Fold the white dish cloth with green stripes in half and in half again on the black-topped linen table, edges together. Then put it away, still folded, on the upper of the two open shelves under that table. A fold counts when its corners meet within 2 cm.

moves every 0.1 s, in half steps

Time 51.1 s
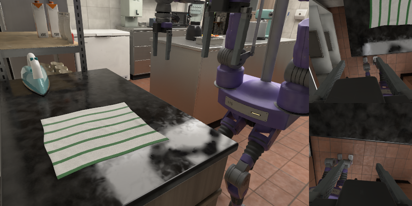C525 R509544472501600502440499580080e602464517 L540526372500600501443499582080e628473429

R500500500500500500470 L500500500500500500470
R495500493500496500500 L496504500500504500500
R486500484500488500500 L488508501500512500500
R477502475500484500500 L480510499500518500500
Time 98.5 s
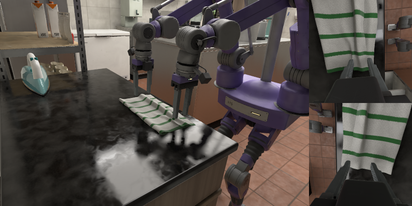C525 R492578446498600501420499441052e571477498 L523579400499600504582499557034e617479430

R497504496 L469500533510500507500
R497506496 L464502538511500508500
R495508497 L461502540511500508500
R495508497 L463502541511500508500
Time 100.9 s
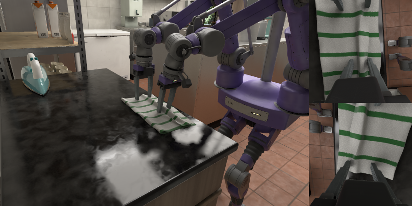C525 R493583446498600501420499441052e570478497 L511584420490598516583499556034e612482433

R507504504 L504502502
L501502503
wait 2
L500502500
R500502500
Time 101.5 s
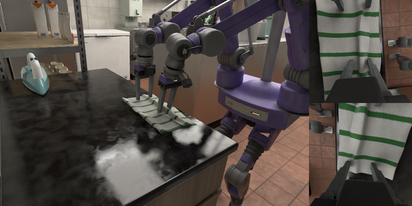C525 R494583447498600501420499441052e571477497 L512584421490598516583499556034e612481433

R502496501498500499500 L500494500
R502490501 L498486499
R502486501498500499500 L498482499498500499500
R500486500496500498500 L498482495496500498500
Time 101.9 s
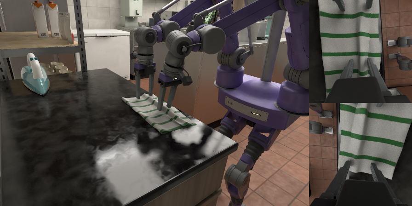C525 R494582447499600500420499441052e572476498 L512582420490598516583499556034e613481433

R501490498492500494500 L498486490493502496500
R505494496489502492500 L498492486490502493500
R504494493485502490500 L496494482490502493500
R505494491481502488500 L494494477489502494500
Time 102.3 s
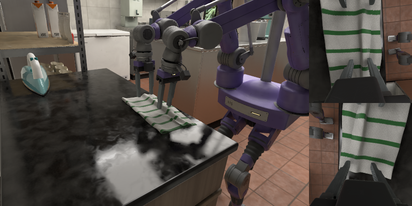C525 R495580446504600492419498441052e571476499 L511579418494599510583499555034e611482433

R505494491480504487500 L493494474488502494500
R507496490480504487500 L494494472487504491500
R507498490480502487500 L496496473487504491500
R506498489480502487500 L494498472487502491500
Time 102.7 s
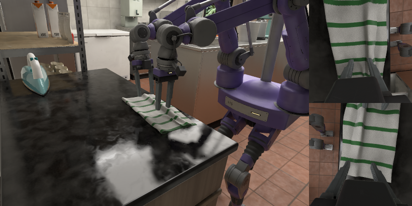C525 R496579444513596476418497444052e570477501 L510578412500600500585499553034e608484433

R505498491481504485500 L492500471489502492500
R505500491481502485500 L492502471489502492500
R505502491481502488500 L493502469486502493500
R506502492481502488500 L492502471486504493500
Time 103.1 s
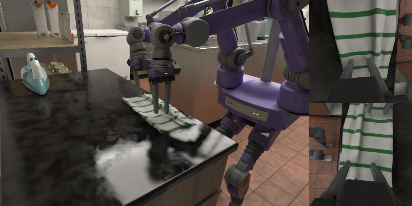C525 R497578442522590462416498446052e567478501 L508579405507599491585499552034e604488432

R506502492481504488500 L493504474489504492500
R505502491481504488500 L494508477489502492500
R503504495483502489500 L495510479488502494500
R502506496487502491500 L497510485489502494500
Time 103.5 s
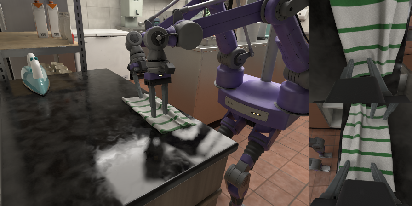C525 R498579440528582450415497448052e563480502 L507580400512598482586499550034e600492432

R502508496492500494500 L498512487494502495500
R502512496496500495500 L497514492496502495500
R502512496495500497500 L499516493496500498500
R501510498496500498500 L497518496498500499500
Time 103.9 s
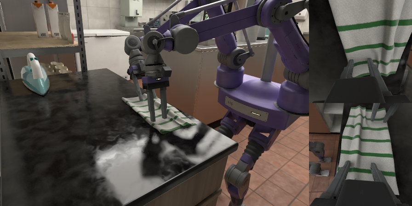C525 R498581440531578446414498448052e561482502 L507583398515596478587498549034e598495432

L499512497
hold
L500502500
hold
R501502498500502500500 L498502499
